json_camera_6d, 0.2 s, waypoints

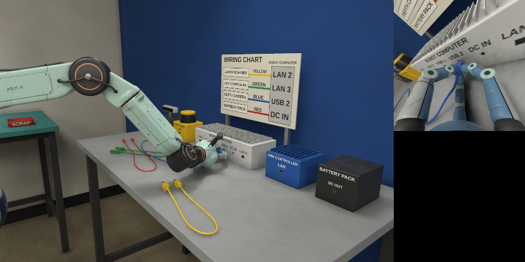R 83 78 1106, 51 -1 86, 24 96 -13, 9, tips 0 -12 147, 10 6 146, -12 8 146. Base. Camera 381, 0 -97 -24
{"arm": {"position": [0.083, 0.078, 1.106], "rotation": [0.828, -0.271, -0.491, 0.240, 0.962, -0.126], "gripper": 0.009, "thumb": [0.000, -0.012, 0.147], "index": [0.010, 0.006, 0.146], "middle": [-0.012, 0.008, 0.146]}, "base": [0.000, 0.000, 0.000]}

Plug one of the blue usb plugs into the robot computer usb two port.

{"arm": {"position": [0.082, 0.078, 1.106], "rotation": [0.828, -0.271, -0.491, 0.240, 0.962, -0.126], "gripper": 0.000, "thumb": [0.000, 0.004, 0.138], "index": [-0.007, -0.005, 0.134], "middle": [0.004, -0.003, 0.135]}, "base": [0.000, 0.000, 0.000]}
